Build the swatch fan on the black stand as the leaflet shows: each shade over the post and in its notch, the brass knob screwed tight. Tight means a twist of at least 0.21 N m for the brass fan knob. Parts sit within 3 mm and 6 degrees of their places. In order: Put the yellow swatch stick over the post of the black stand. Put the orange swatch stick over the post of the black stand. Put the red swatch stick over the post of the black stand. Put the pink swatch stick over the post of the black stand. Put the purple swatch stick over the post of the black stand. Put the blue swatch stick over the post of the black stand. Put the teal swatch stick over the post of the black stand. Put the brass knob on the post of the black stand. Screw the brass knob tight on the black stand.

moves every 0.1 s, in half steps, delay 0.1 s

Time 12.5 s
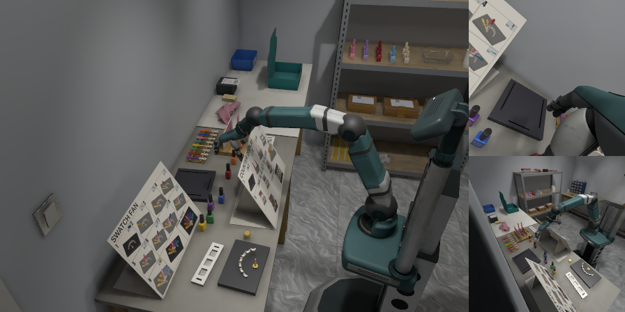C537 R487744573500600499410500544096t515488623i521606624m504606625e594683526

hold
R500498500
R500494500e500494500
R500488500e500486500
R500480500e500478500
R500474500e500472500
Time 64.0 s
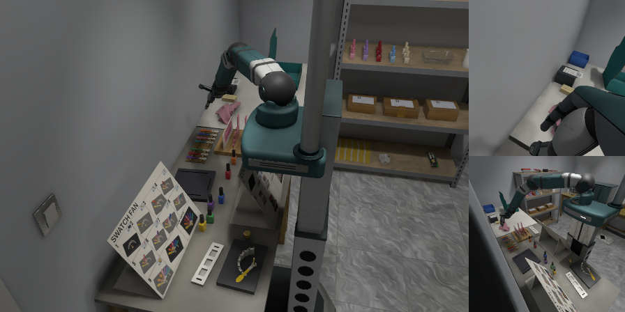C537 R458754700456589508519501598010t515529625i516565626m507543574e500648607

R500508498
R500522498500500500500e500522500
R500538500e500538500
R500548500e500550500
R500542500e500542500
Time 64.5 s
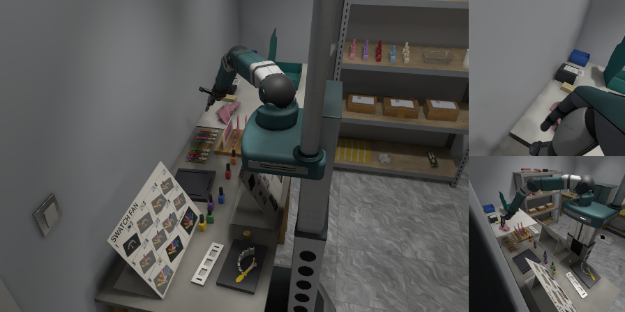C537 R458759699456589508519501598010t515529625i516565626m507543574e500652607

R500536500e500536500
R500538500e500540500
R500538500e500538500
R500538500e500538500
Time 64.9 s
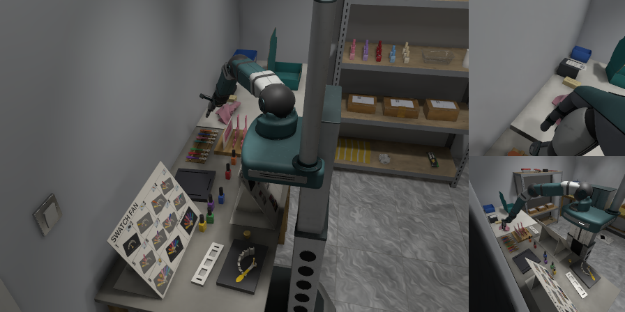C537 R458768699456589508519501598010t515529625i516565626m507543574e500661607

R500538500e500538500
R500540500e500540500
R500536500e500536500
R500526500e499526502
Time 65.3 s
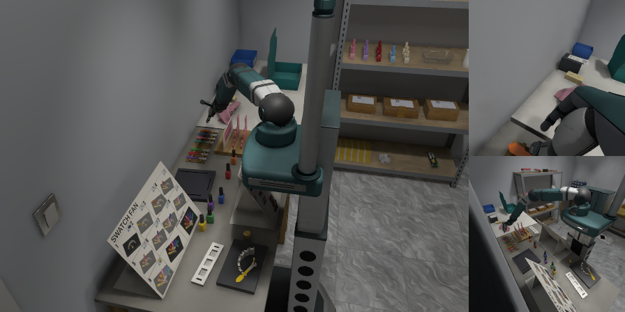C537 R458777699456589508519501598010t515529625i516565626m507543574e500670607

R500510500
hold
hold
hold
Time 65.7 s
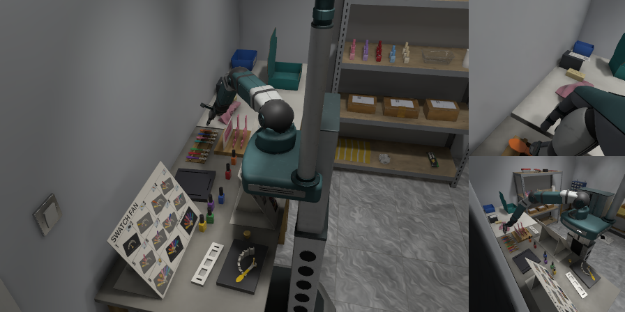C537 R458780699456589508519501598010t515529625i516565626m507543574e500673607

R500502500
R500504500
R500518498
R500536498
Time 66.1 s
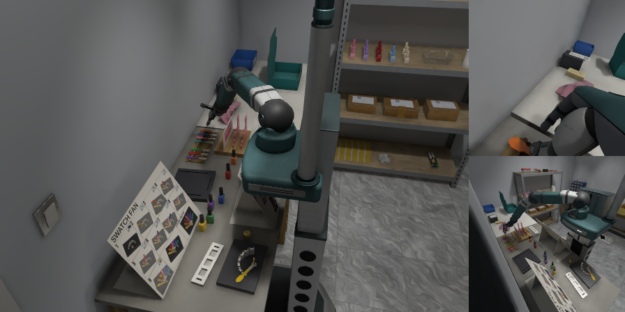C537 R458780699456589508519501598010t515529625i516565626m507543574e500673607

R500546498
R498546499
R500538500
R500526500
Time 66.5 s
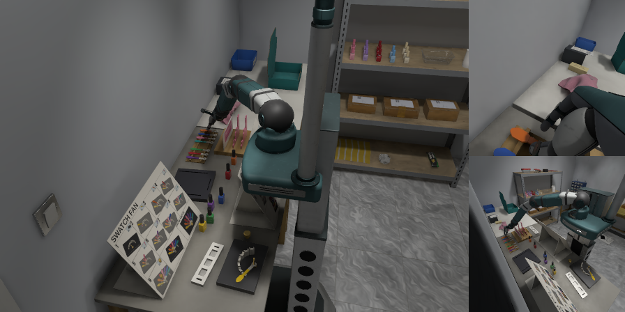C537 R457789699456589508519501598010t515529625i516565626m507543574e500683606

R500518500
R500514500
hold
hold
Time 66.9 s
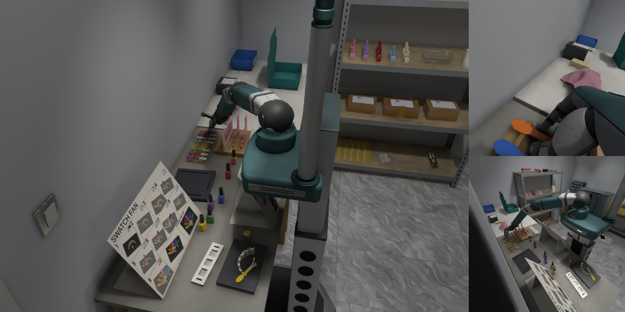C537 R457793699456589508519501598010t515529625i516565626m507543574e501689605

hold
Rt500506500i500495500
hold
Rt500506500i500494500
Rt500503499i500497499
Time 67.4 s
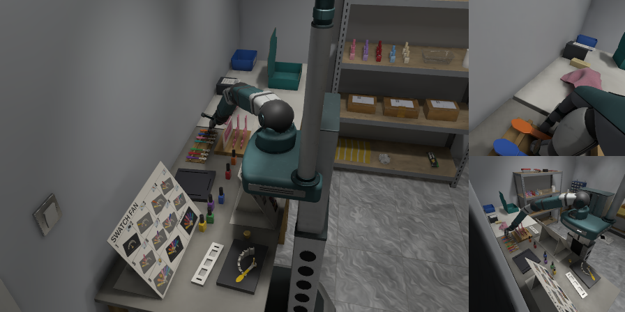C537 R457794699456589508519501598004t515533625i516561626m507543574e501689604

Rt500508498i501493498m500500498
Rt500504499i501496499m499500500
Rt500509497i501491497m500500498
Rt501514495i502486495m500500497
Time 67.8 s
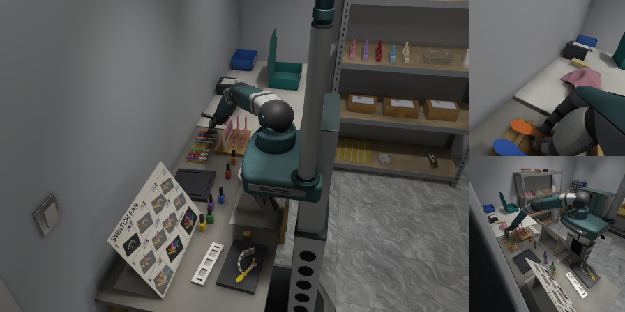C537 R457794699456589508519501598000t515536624i516558625m506543573e501689604

Rt502515495i503485495
Rt502514495m500500497
Rm500500497
Rt502513496i501487495m500500497
